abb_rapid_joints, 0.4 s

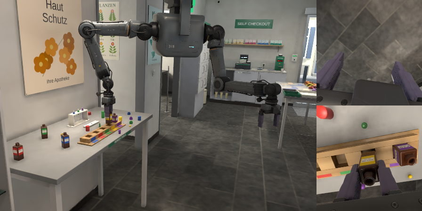R joints -10 94 -91 119 13 -24 29, -13 -464 989, 0 0 -100, -83 56 0, 33. L joints 11 4 22 87 0 -99 -22, 465 420 1028, 0 0 -100, 0 -100 0, 94. Torso joints 697. Base. Camera 1679 -572 1473, -94 25 -24, 25 97 3
T_ROB_R: MoveAbsJ [-10.3,94.3,-91.4,119.0,13.0,-23.9,28.8], vmax, fine, tool0;
T_ROB_R: g_MoveTo 33.5;
T_ROB_L: MoveAbsJ [10.5,4.2,21.9,87.2,-0.5,-98.5,-21.8], vmax, fine, tool0;
T_ROB_L: g_MoveTo 94.0;
Set_torso [697.0];
Set_base [0.0,0.0,0.0];

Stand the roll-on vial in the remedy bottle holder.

T_ROB_R: MoveAbsJ [-10.3,94.0,-91.3,118.5,12.8,-23.7,28.8], vmax, fine, tool0;
T_ROB_R: g_MoveTo 0.0;
Set_base [-0.1,0.2,0.0];
